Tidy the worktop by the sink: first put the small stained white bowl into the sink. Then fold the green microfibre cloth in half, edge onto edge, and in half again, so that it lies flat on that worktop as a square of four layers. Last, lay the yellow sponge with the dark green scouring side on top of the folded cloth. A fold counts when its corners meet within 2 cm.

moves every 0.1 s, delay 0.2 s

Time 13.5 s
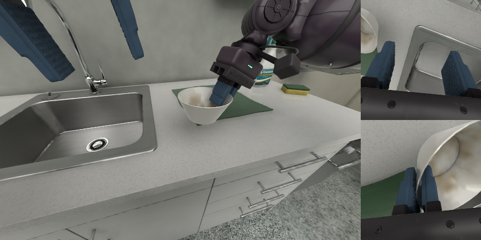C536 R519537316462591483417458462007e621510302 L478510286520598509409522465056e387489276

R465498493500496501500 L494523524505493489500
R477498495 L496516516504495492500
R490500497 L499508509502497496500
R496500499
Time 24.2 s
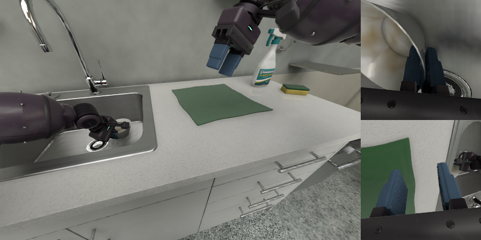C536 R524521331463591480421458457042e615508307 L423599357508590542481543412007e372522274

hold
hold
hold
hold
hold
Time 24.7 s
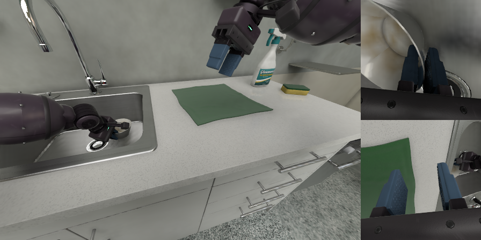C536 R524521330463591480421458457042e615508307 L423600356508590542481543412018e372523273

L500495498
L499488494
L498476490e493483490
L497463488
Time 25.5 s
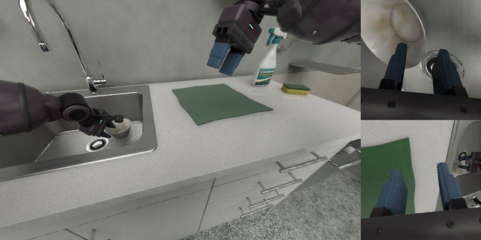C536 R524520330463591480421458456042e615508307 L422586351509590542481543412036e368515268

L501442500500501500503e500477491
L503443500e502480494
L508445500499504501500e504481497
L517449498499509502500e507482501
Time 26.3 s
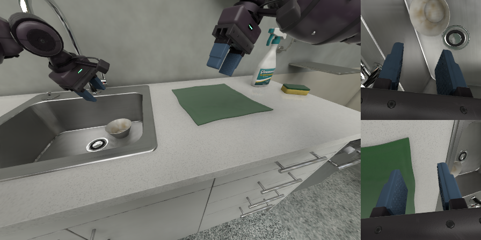C536 R524521330463591480421458456042e615508307 L428542350511591540469541414044e370498263

R502501501500502500500 L528501496499519505500
R507503503500505499500 L527502496499519505500
R513505505499509498500 L526502496499519505500
R518507507499513497500 L525501496500519505500e511497511
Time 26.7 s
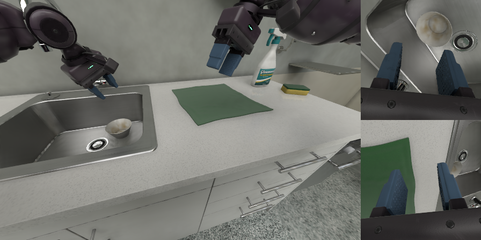C536 R524521331463591480420458457042e616508307 L440541348514592536444538426047e374497268

R521508509499517496500 L525501496500519505500
R522509510498518496500 L524501495500519505500
R522509510498518496500 L524502496499519505500
R522509510498519496500 L523502496499519505500
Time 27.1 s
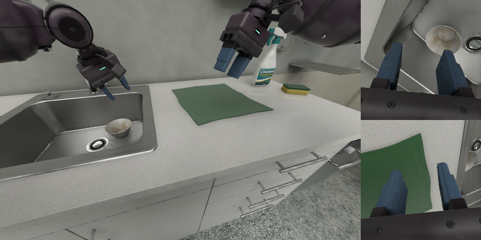C536 R531523333463592485412460472042e620508302 L451541346517593532424533444047e379496272

R522509509499519495500 L523502496499519505500
R522509509499519495500 L522501496500519504500e513498510
R521508508498518496500 L521501496500519504500
R521508508498518496500 L522500496500519505500
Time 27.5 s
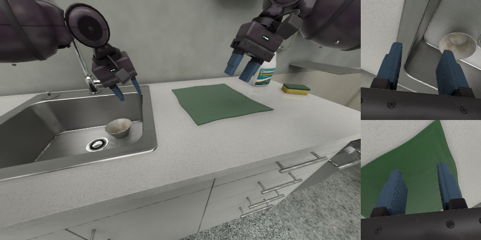C536 R540527337466594492406465498042e626507296 L460542343518595526409526467047e384496277

R521510509498518496500 L522502496499519505500
R521510510499519495500 L521502497499519505500
R521508508499519495500 L521501497500519505500
R521507508499519496500 L521500496500519505500
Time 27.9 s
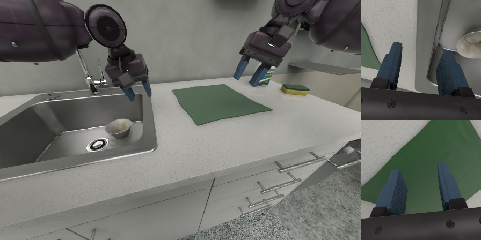C536 R548531341470595498407471523042e629507291 L469542342518596521402520493047e390496282

R521508508498518496503 L522501496500519505500e518498511
R521509509498518496500 L521503496499519505500e519498511
R521509508498518496500 L521502496500519505500e519498510
R522508508499519496500 L522500496500519505500
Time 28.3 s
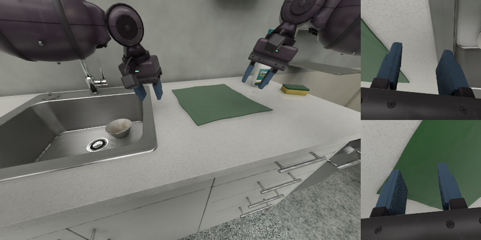C536 R557534344476597504415477548042e632507287 L478543340516597516403513520047e397497287

R522508507499519495500 L523500496500519505500
R522509508498518495500 L523502497499519505500
R522509509498518496500 L522503497499519505500
R523508509499519496500 L523501496500519505500
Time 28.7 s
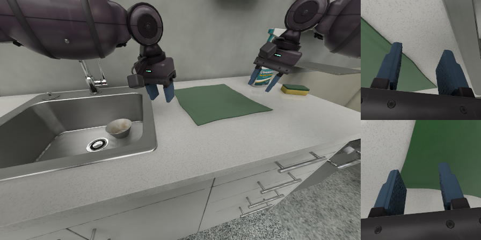C536 R566538347483598507430483570045e634507284 L487543339512598512411506546047e405496291

R523508508499519496500 L524500495500519505500
R523509508498518495500 L525501496500519505500e525498508
R523515509498517496500 L525503496500519505500e527498508
R521521508499515496500 L526502496500519505500e527499507
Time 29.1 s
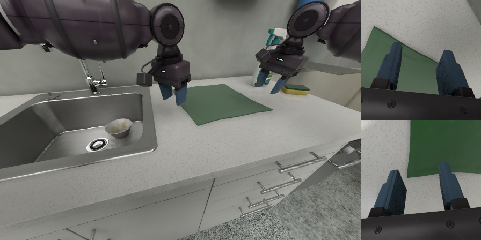C536 R575541350491599508450489586045e635507282 L496544337508599509427500568047e414497295

R515524505500511497500 L528500495500519505500e528500506
R507523502 L529500495500519505500e531500506
R502517500500502500500 L529506496500518505500e531503506
R500508500 L526514496500516505500e528507506
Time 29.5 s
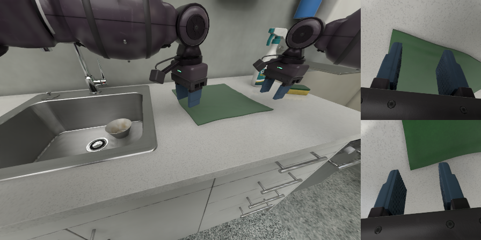C536 R584549353498600507469493595045e636507281 L507544335503600507448495585047e425497297

R500502500500500500500 L519519497500512503500e521509505
L510522498
L502517500500501500500
R499500500 L499509500
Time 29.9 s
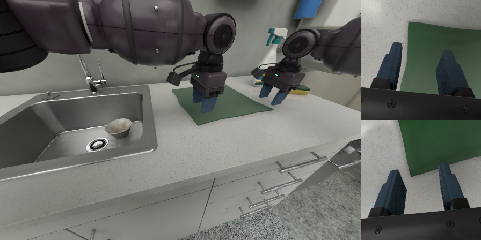C536 R584553353498600507471493595045e636507281 L517549333498600507469493595047e437499299

L500502500500500500500
hold
R500500500 L500500500
R502505499 L500505500
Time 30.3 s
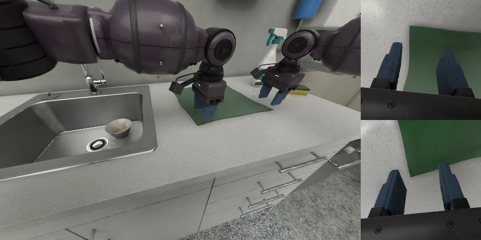C536 R584553353498600507470493595045e636507281 L518553333498600507470493595047e437501300

R504512496 L501512499
R504519495 L502519498
R503522496 L501522499
R502522497 L501522499
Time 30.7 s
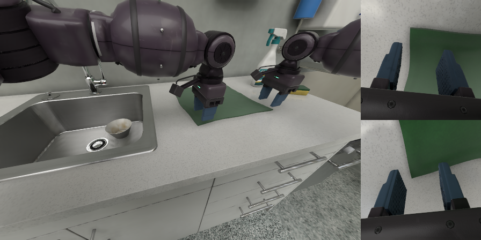C536 R585555353498600507470493595045e636507280 L518556333498600507470493595047e437503301

R501519498 L500519499
R500513499 L500512499
L500513500e501503501
R500513500
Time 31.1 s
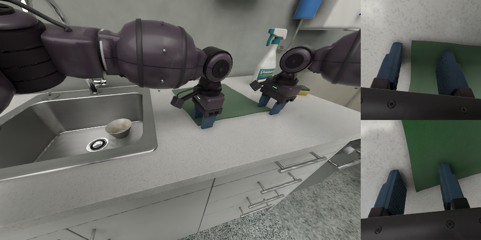C536 R586563352498600508470492595044e637508279 L518563333498600507470493595046e438507302

hold
hold
R500511501500500500494 L500512501501500501492
R499510503501500500487 L499511503501500501485
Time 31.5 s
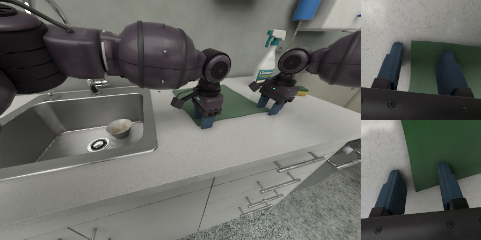C536 R586563352498600506470493595044e637508281 L519563333499600506470494595046e438507303

R499509504 L499510504
R498509505501500501479 L497509508502500501482
R497508509 L497508509
R498507508500500500490 L497507507500500500490
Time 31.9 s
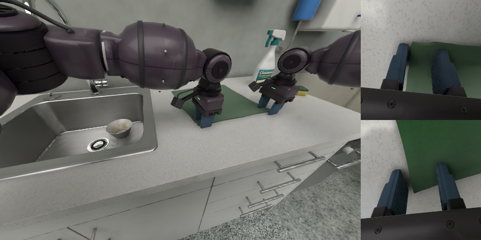C536 R585563352498600506470494595034e636509281 L519563333498600506470494595032e438507303

R498506507 L497507507500500500490
R499505504500500499494 L498506505499500501495
R499505505500500500500 L498506506
R499504505 L498505505
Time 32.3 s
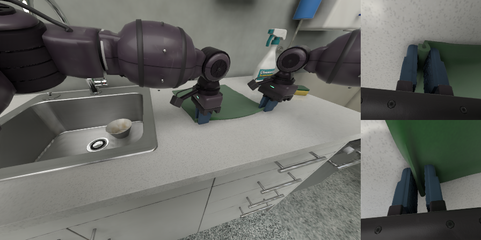C536 R585563354498600507470493595014e636509282 L518563334499600507470493595013e438507302

R499503506 L498504506
R499503505 L497504506
R499503504 L498504504500500500500
hold
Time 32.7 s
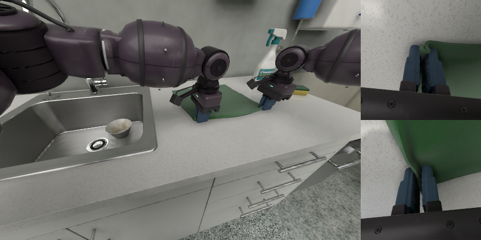C536 R584562355498600507470493595008e636509283 L518562336498600507470493595008e438507302

hold
R500502499 L499503500
R498498493499500499500 L497499494499500500500
R496492485498500499500 L495493486498500499500
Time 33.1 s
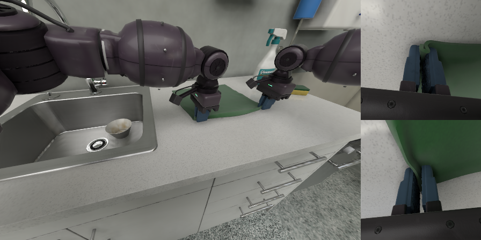C536 R584562356498600507470492595008e635509283 L517562336498600507471493595008e438507302

R493485477497500499500 L493485477497500499500
R492480471497500499495 L492479470496500499500
R492478468496500499500 L492478468496500499500e483483493
R491477472496500499500 L490478473496500499500
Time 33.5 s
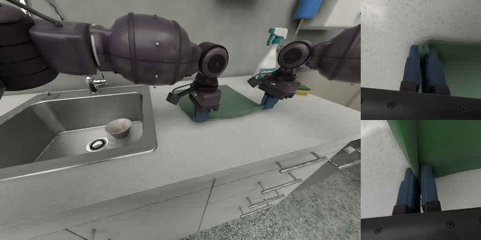C536 R582558350498600505470495595006e636507280 L515559331499600505471495595008e434505301

R488474495497500499500 L489474494
R486472519 L487471517
R484477537e480509539 L484476535
R484483542e476508540 L484482540499500500500e500497499
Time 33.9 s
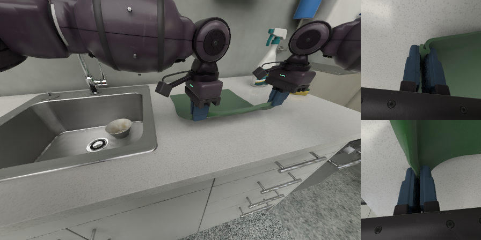C536 R578548341500600502470499595004e637506278 L511549322500600501471499596008e428499299

R485488538 L486488536
R487495534 L488496532
R487500537 L487500535
R486500539 L486500537
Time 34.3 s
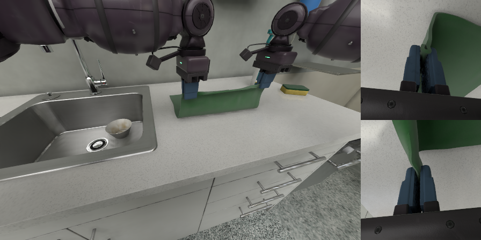C536 R573540356500600500470500595004e629509293 L506540336500600500471500596007e428497298

R485504537 L486504535e509506503
R487510534 L488510532
R488516533e476506522 L488514531
R488519533500501500500 L488518532
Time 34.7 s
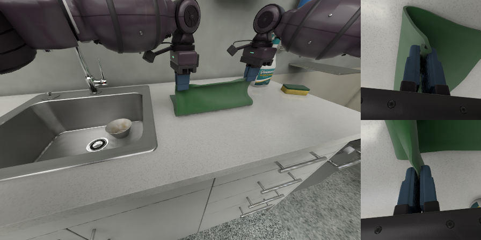C536 R567539371500600500470500595004e619512305 L501540350500600500471500596007e431500299

R489518528 L489519527
R493516520 L493515519
R497508510 L497507509
hold
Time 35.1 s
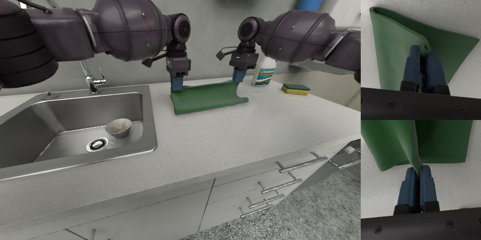C536 R563545384500600500471500596004e609514313 L496546363500600500471500596007e436505301

R500502500 L500502500
hold
hold
hold
